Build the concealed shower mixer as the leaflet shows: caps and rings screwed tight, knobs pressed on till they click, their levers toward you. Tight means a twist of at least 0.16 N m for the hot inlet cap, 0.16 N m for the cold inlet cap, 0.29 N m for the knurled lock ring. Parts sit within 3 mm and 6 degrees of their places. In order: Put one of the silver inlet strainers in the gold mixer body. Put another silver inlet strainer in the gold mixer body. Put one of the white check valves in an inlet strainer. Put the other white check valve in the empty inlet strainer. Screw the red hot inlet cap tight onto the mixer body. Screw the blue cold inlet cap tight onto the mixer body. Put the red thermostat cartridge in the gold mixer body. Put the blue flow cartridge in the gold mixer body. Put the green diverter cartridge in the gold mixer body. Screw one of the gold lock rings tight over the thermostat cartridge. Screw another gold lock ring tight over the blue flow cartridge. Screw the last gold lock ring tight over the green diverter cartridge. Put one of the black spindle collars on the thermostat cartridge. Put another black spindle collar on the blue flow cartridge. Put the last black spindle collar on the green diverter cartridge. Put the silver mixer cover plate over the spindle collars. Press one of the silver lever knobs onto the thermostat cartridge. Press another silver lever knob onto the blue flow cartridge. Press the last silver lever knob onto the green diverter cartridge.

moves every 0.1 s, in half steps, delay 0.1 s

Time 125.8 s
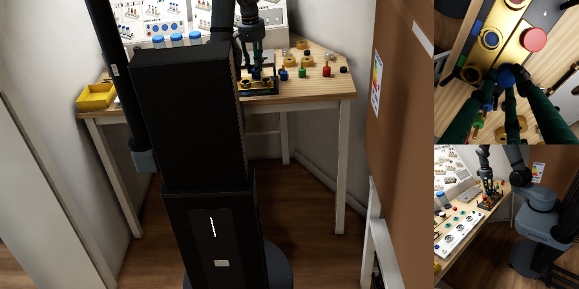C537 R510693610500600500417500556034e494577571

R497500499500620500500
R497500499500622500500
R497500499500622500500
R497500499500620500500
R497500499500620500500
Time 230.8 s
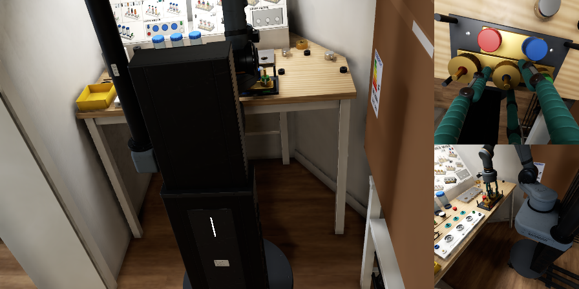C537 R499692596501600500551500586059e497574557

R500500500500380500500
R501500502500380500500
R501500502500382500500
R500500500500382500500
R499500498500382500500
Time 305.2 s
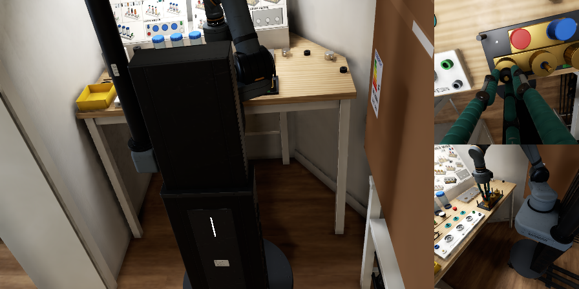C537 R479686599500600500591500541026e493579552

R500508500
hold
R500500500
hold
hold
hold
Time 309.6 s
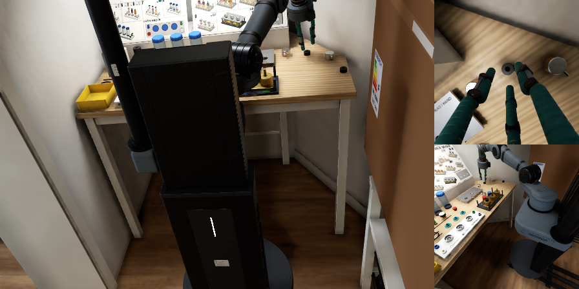C537 R567693654514597521599488493044e530618587

R501510502
R503522501
R507536503498500501500
R509538503
R506530506
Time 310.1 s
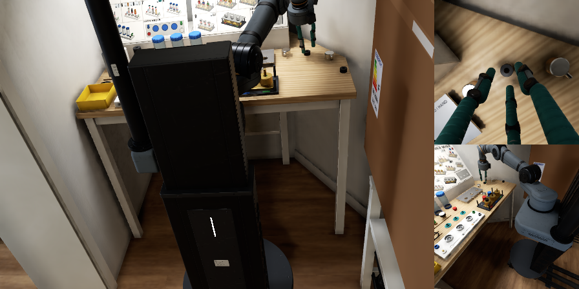C537 R569698655513597520599488493044e530623589

R503518505
hold
R498502501
hold
R500500500500500500479
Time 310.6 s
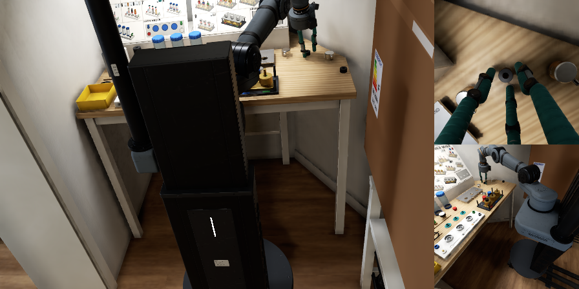C537 R569702655513597520599488493044e530625589

R500502500
hold
hold
hold
hold
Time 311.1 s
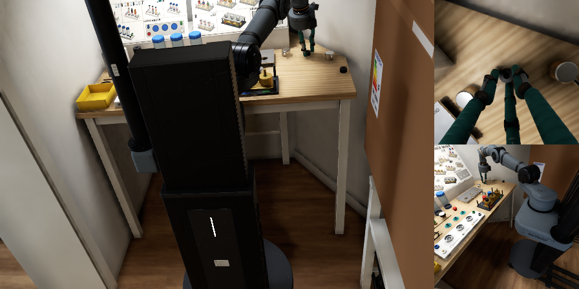C537 R569702655513597520599488493028e530625589

hold
R500500500500500500494
hold
hold
hold
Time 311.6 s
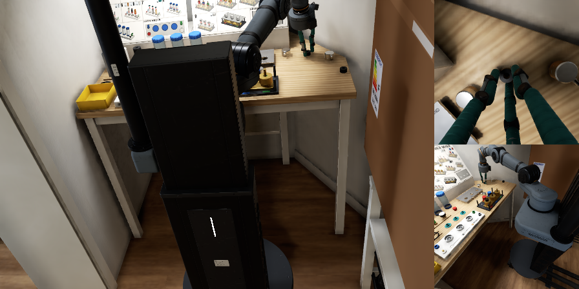C537 R569702655513597520599488493027e530625589

hold
hold
Re498494504
Re492482510
Re491482511
Re486486512
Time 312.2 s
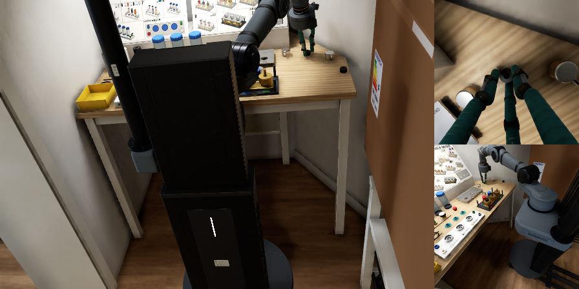C537 R569702655513597521599488493027e529622590

hold
Re484498513
hold
Re483510511
Re482520512
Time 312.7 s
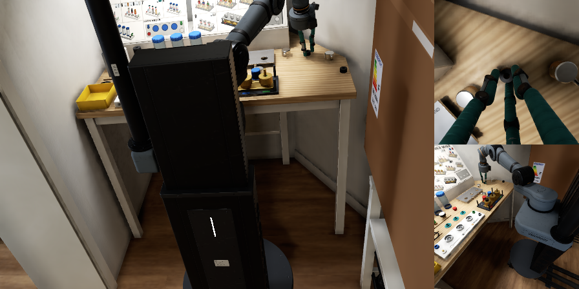C537 R569702655513597520599488493027e525622593

R500500500e483520507
R496492498
R491482494
R473472482
R452466464
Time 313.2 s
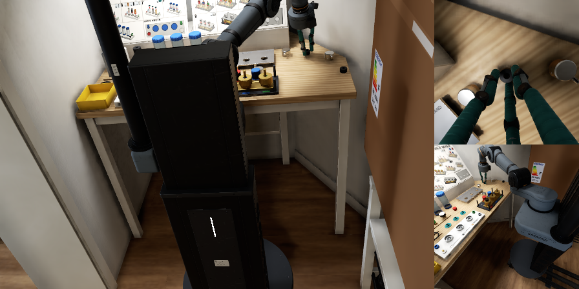C537 R568699654513597521599488493027e520618593

R433466446
R424470433
R419474429
R416474431
R414474435
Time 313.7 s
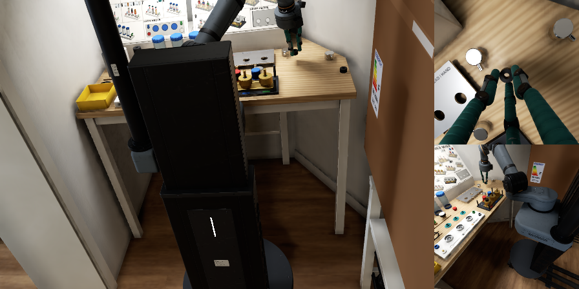C537 R549691638514597522599487493027e499596581

R415472437
R418472434
R419472432
R419470429
R419470429
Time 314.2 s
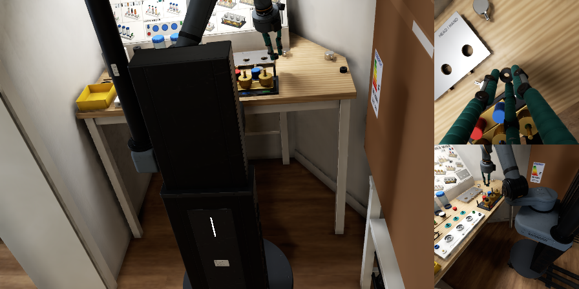C537 R525682618514597522599487493027e479581566

R420472433
R421476435
R424478435
R426480436
R440492449
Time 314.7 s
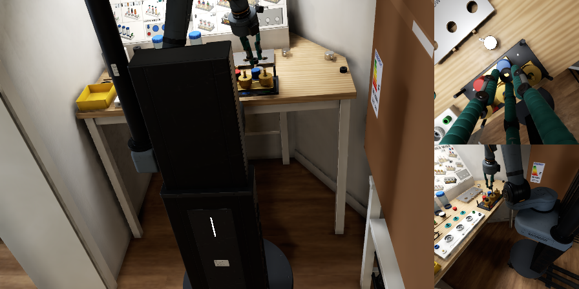C537 R506676602514597522599487493027e459571549

R461504466
R483512485
R496512498
R498508501
hold
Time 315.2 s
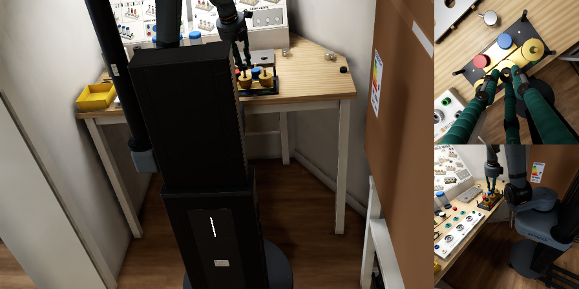C537 R498677595513597520599488493027e456571546

R500500500
hold
hold
R502504503495500503500
R502508506492500506500
R504512507493500504500
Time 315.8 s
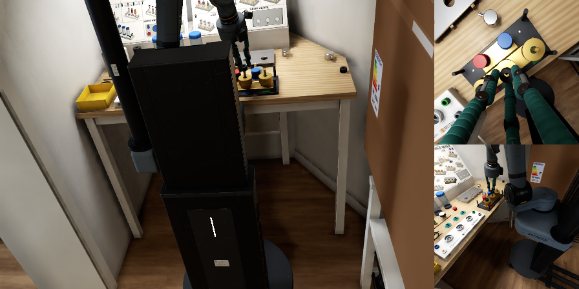C537 R498678596511598517599490494027e458571548

R502510503
R499500498
R502498499
hold
R500500500
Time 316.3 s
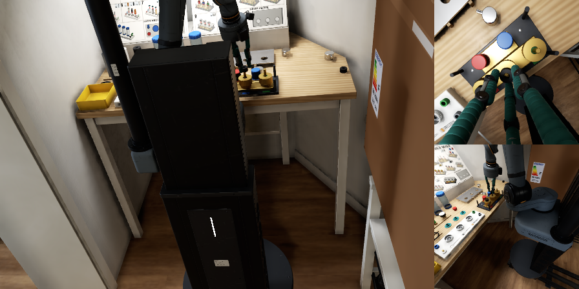C537 R499679596510598516599490494027e459572549

R498500501
hold
hold
hold
R500498500
R500500500
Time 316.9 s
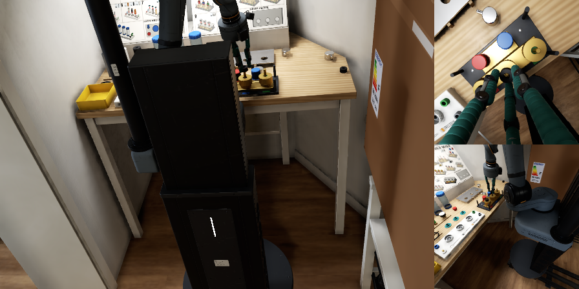C537 R499679596510598516599490494027e459572549

R500506500
R498510501
R498510501
R500510500
R500510500
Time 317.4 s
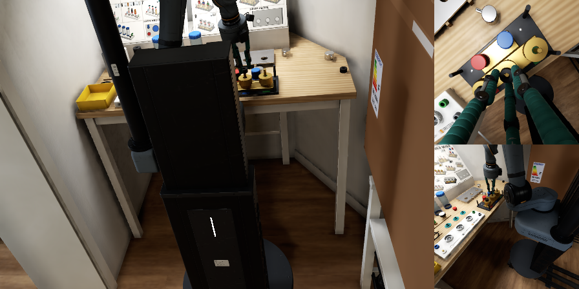C537 R498681596510598516599490494027e460572550

R498510501
R497510499
R498510501
R500510500
R500510500
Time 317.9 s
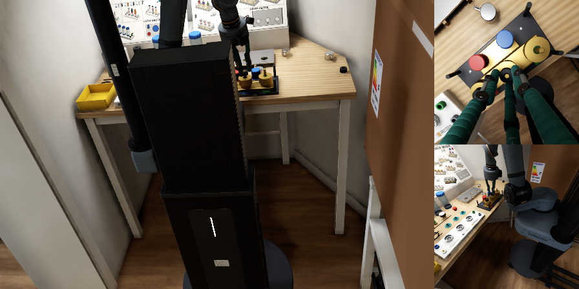C537 R498684596511598516599490494027e460573551

R500510500
R500510500
R500510500
R501508502
hold
